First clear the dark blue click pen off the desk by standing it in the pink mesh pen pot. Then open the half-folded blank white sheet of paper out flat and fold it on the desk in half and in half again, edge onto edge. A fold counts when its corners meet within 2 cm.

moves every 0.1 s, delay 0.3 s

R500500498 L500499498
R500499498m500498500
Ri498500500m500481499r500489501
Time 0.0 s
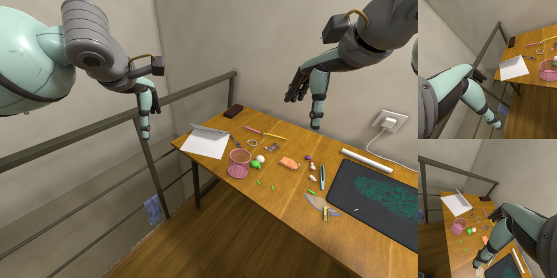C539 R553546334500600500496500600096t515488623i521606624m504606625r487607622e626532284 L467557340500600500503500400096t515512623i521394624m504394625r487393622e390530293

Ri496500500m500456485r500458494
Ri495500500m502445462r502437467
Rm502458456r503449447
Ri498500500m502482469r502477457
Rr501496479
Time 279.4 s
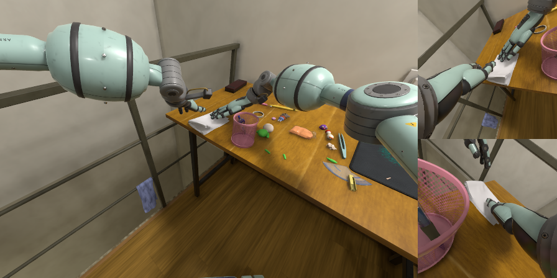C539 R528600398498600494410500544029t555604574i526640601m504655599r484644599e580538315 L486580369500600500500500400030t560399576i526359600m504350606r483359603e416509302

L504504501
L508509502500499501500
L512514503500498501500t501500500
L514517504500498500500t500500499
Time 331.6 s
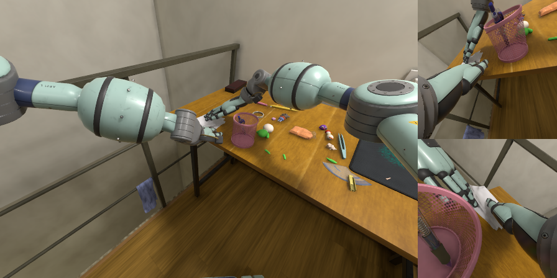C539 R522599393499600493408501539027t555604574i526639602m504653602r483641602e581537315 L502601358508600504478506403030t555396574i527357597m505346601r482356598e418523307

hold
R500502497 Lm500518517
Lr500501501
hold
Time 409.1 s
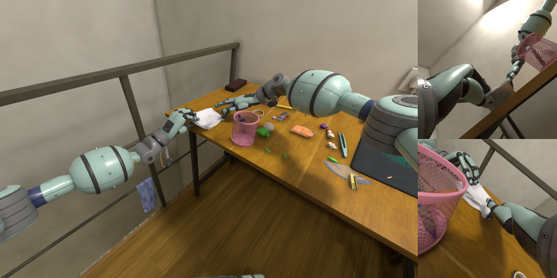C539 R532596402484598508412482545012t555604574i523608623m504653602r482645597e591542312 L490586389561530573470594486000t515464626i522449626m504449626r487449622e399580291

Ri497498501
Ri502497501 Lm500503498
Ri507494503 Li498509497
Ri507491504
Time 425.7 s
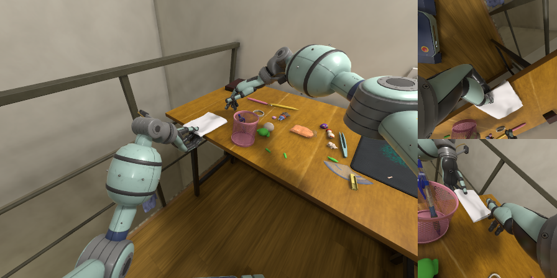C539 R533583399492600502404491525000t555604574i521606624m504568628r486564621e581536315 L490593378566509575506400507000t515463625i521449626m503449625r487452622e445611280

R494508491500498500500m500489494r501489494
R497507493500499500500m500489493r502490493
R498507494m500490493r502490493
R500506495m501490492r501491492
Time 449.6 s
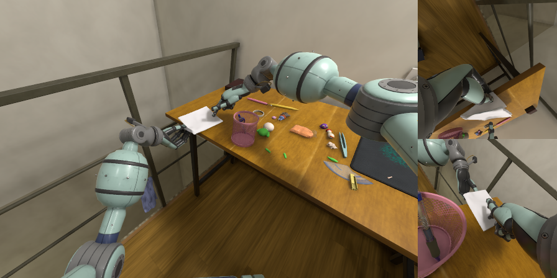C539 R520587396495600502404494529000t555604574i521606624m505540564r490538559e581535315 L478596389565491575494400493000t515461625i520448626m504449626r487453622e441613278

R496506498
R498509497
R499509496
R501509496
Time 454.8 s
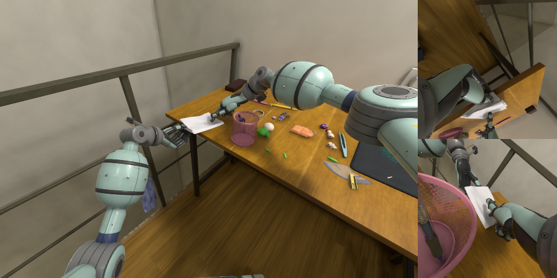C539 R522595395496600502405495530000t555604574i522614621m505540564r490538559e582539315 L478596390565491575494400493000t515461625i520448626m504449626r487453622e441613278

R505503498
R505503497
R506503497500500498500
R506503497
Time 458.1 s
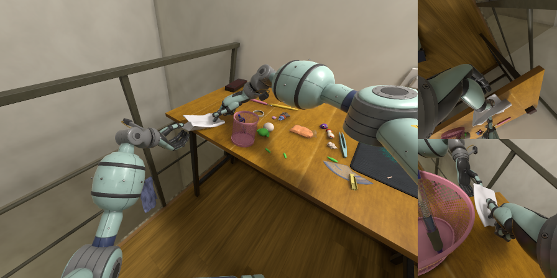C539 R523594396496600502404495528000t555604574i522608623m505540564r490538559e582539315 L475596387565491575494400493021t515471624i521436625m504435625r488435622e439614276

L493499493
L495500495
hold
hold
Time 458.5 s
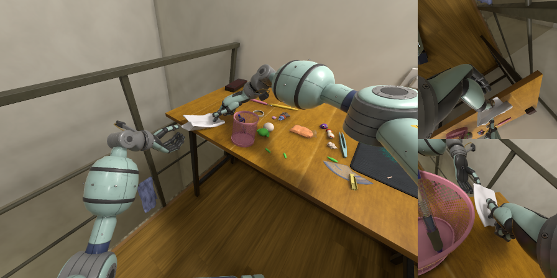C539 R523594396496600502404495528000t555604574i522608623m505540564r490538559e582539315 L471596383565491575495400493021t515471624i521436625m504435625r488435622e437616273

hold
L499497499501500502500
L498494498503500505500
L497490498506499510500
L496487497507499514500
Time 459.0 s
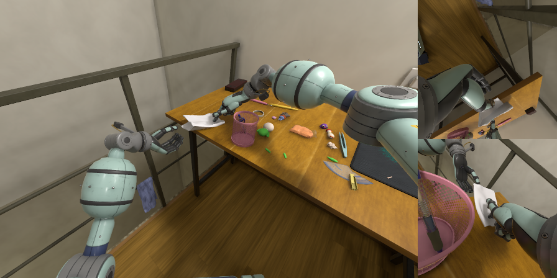C539 R523594396496600502404495528000t555604574i522608623m505540564r490538559e582539315 L471596383565491575495400493021t515471624i521436625m504435625r488435622e436616273

L496484497508499516500
L495484497508500516500
L495485497509500517500
L495484497509499517500
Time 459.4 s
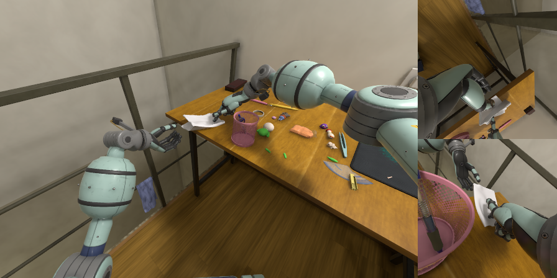C539 R523594396496600502404495528000t555604574i522608623m505540564r490538559e582539315 L469592382566495575510402485021t515471624i521436625m504435625r488435622e433615274

L495484497509499517500
L496485497509500516500e488493506
L497487498509500516500e487493505
L498488499509501516500
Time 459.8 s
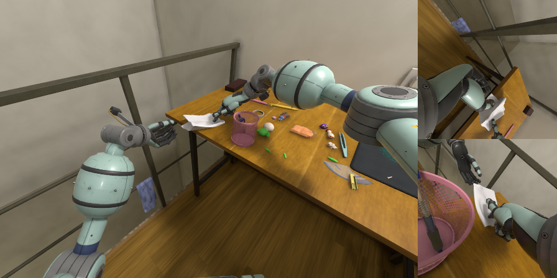C539 R523594396496600502404495528000t555604574i522608623m505540564r490538559e582539315 L467586381565502576534410473021t515471624i521436625m504435625r488435622e429613275

L500489500509502517500
L501490500509502517500
L502491500509502516500
L501491500509503516500
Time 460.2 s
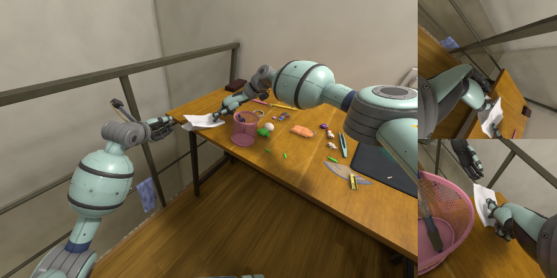C539 R523594396496600502404495528000t555604574i522608623m505540564r490538559e582539315 L466581381565507576553424462021t515471624i521436625m504435625r488435622e424611276

L501491500509503517500
L501491500509502517500
L501491501509502517500e490492505
L502491501509503516500e489492505
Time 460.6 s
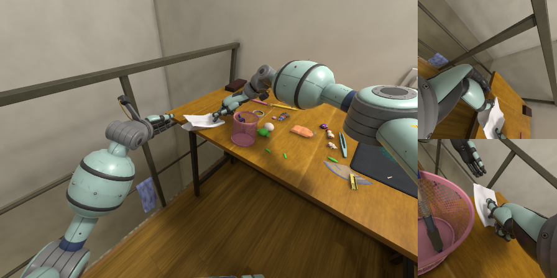C539 R523594396496600502404495528000t555604574i522608623m505540564r490538559e582539315 L466578381565513575568445451021t515471624i521436625m504435625r488435622e420609277

L501491500509503516500e490492504
L502491500509503516500e492493504
L501491500509502517500e492493504
L501492500509502517500e492493504
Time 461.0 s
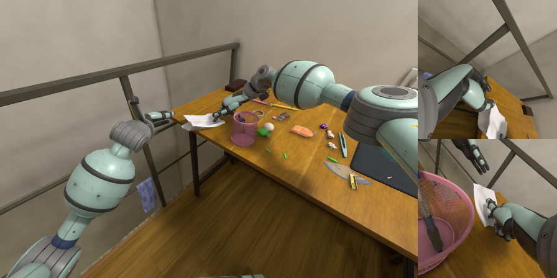C539 R523594396496600502404495528000t555604574i522608623m505540564r490538559e582539315 L467575381564519575576469443021t515471624i521436625m504435625r488435622e415607277

L502492500509503516500
L502492501508504516500
L502493502507505516500
L503494503506507517500
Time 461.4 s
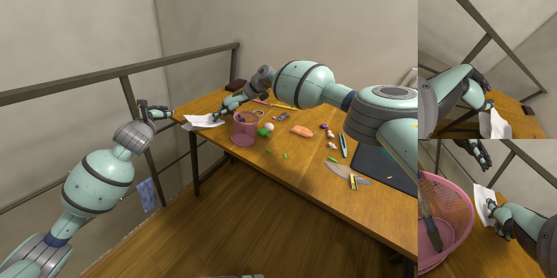C539 R523594396496600502404495528000t555604574i522608623m505540564r490538559e582539315 L467571382561524576578496438021t515471624i521436625m504435625r488435622e411604278

L504496503504508517500
L504496503504508517500e486482509
L503496504504508516500e486481508
L503496504504508516500e488482508
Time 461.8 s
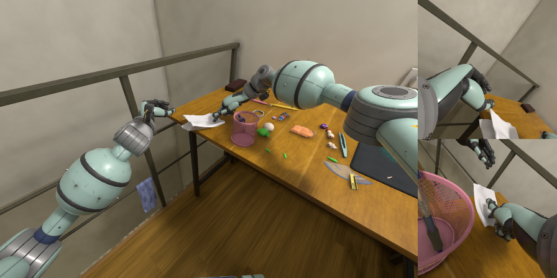C539 R523594396496600502404495528000t555604574i522608623m505540564r490538559e582539315 L469569383560531573571521433021t515471624i521436625m504435625r488435622e405599279

L504495503504508516500e489482508
L505496503504508517500
L504495503505508517500
L505496503504509517500
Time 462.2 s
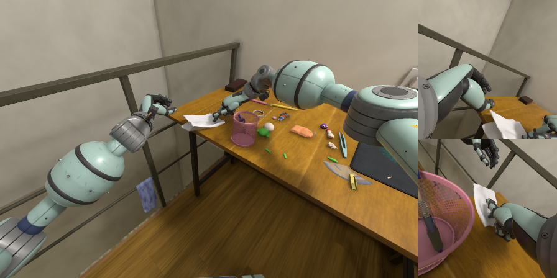C539 R523594396496600502404495528000t555604574i522608623m505540564r490538559e582539315 L470568384560541569556540427021t515471624i521436625m504435625r488435622e399592282

L504496503504508517500
L504496503504508516500
L505496503504508516500
L506496504503509517500
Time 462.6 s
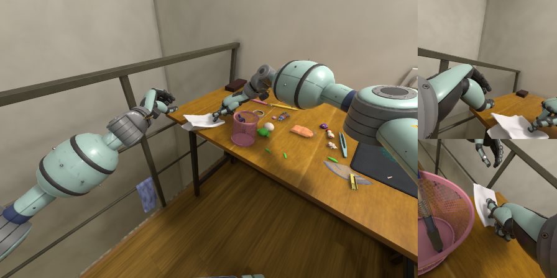C539 R523594396496600502404495528000t555604574i522608623m505540564r490538559e582539315 L472567386556551565535556425021t515471624i521436625m504435625r488435622e394584284

L506498505501509516500e495470513
L506499505499510515500
L505502506495510514500
L506503507492510514500
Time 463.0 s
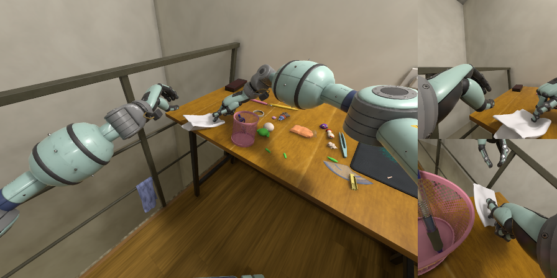C539 R523594396496600502404495528000t555604574i522608623m505540564r490538559e582539315 L474566388550561562511566426021t515471624i521436625m504435625r488435622e391574288

L507504507491510514500
L507504507492510514500
L507505507492510513500
L507505508491510513500
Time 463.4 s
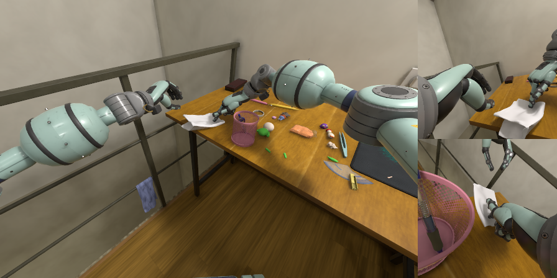C539 R523594396496600502404495528000t555604574i522608623m505540564r490538559e582539315 L477568390544575550487560421021t515471624i521436625m504435625r488435622e390558293

L507505507491510514500
L508504507491510514500
L508505507491510514500
L508505507491510513500
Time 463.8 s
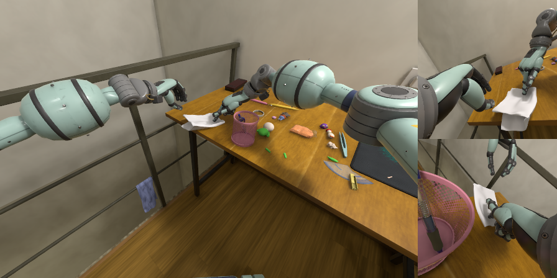C539 R523594396496600502404495528000t555604574i522608623m505540564r490538559e582539315 L479571394534587535465546418021t515471624i521436625m504435625r488435622e396544299

L509505505492510513500
L509505505492509512500
L507503503494507510500e534497514
L504502501496505507500e528499512
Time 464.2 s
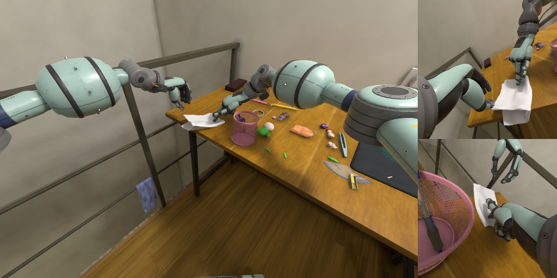C539 R523594396496600502404495528000t555604574i522608623m505540564r490538559e582539315 L481573397520596519446527420021t515471624i521436625m504435625r488435622e406538305

L501501500e518503507
hold
hold
hold
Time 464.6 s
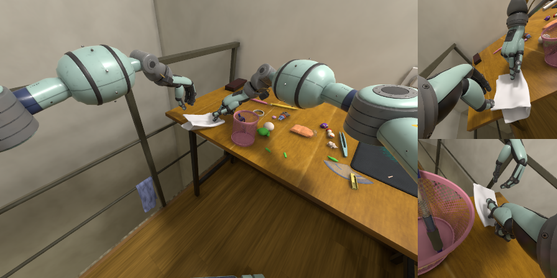C539 R523594396496600502404495528000t555604574i521608623m505540564r490538559e582539315 L483575398509599510436514424021t515471624i521436625m504435625r488435622e414536308

Li500499500
Lt515495500i501486501m500495502r500499500
Lt538478492i502463498m499478505r499488502
Lt549459477i504440486m499445499r497458500
Lt536446462i504441475m500424479r496441490
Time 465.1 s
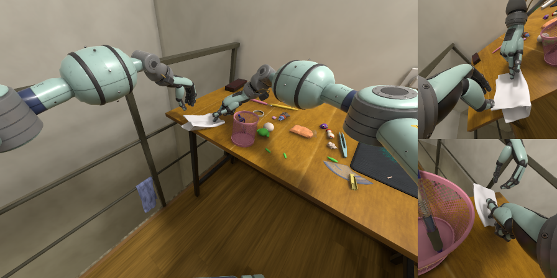C539 R523594396496600502404495528000t555604574i522608623m505540564r490538559e582539315 L483575398509599511436514424021t515471624i521435625m504435625r488435622e414536308

Lt504443456i503461477m501438473r496438474
Li502481484
Lt488483487i501492492m501489489r499482485
Lt492496499i501496495r500494494
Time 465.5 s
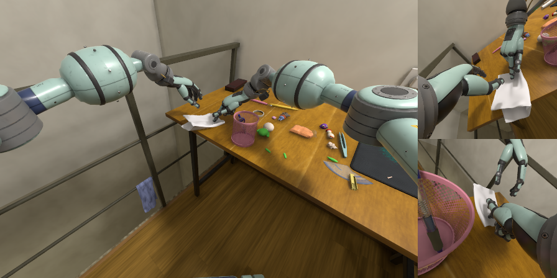C539 R523594396496600502404495528000t555604574i522608623m505540564r490538559e582539315 L483575398509599511436514424041t570425596i525370609m504367619r484385619e414536308

Lt497499500i499505505m500498498
Li498504505
Li497504504
Li497504504
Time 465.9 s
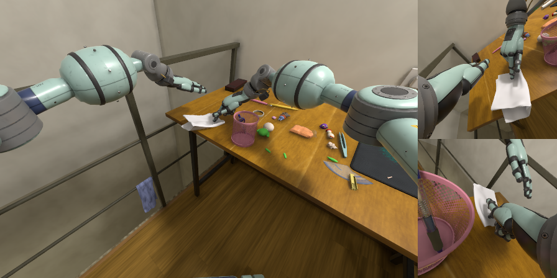C539 R523594396496600502404495528000t555604574i522608623m505540564r490538559e582539315 L483575398509599511436514424029t557397574i527357598m505347602r482356598e414536308

Li498504504
Li499504504
Li500504504
Li500504504
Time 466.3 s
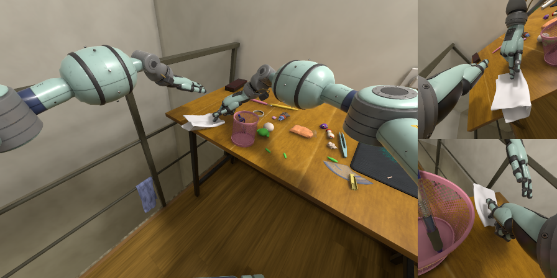C539 R523594396496600502404495528000t555604574i522608623m505540564r490538559e582539315 L483575398509599511436514424026t556396574i523364604m505346602r483356598e414536308

Li500504504
Li499505504
Li499507505
Li499507505
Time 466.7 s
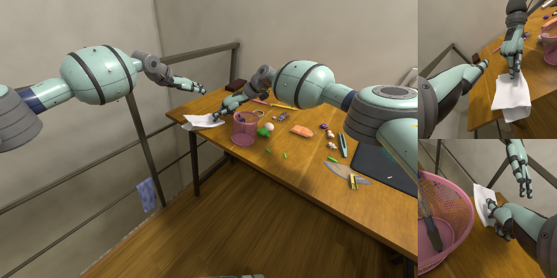C539 R523594396496600502404495528000t555604574i522608623m505540564r490538559e582539315 L483575398509599511436514424024t556396574i523368609m505346602r483356598e414536308

Li500506504
Li500506504
Li500507504
R500501497 Li500507504
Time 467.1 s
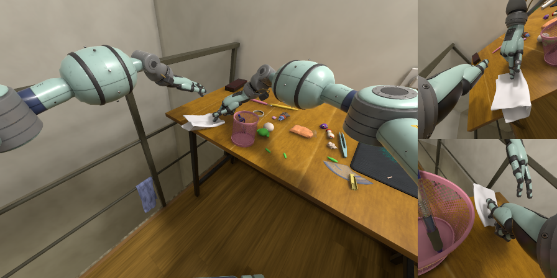C539 R523594396496600502404495528000t555604574i522608623m505540564r490538559e582539315 L483575398509599511436514424020t556396574i522376615m505346602r483356598e414536308

Li499508504
R500500497 Li499507503
R500500497 Li499508503
R499499497 Li500506502
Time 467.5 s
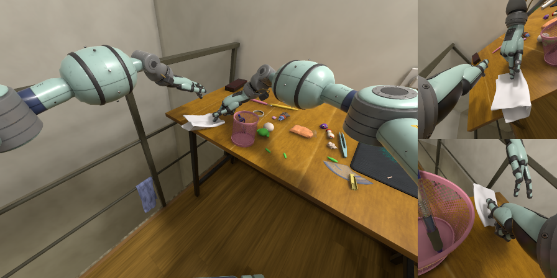C539 R523594396496600502404495528000t555604574i522608624m505540564r490538559e582539315 L483575398509599511436514424016t556396574i522384620m505346602r483356598e414536308

R499498497 Li500505502
R499498497 Li500505502
R499497497 Li500503501
Li500500501
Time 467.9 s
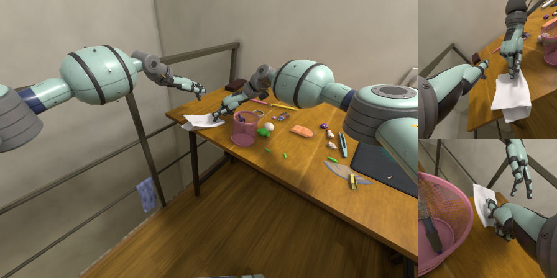C539 R523593396496600501404496528000t555604574i521607624m505540564r490538559e581539315 L483575398509599511436514424011t556396574i521393623m505346602r483356598e414536308

R500496496
R500496496 Li500498500
R500495497
R499495497 Li500498499
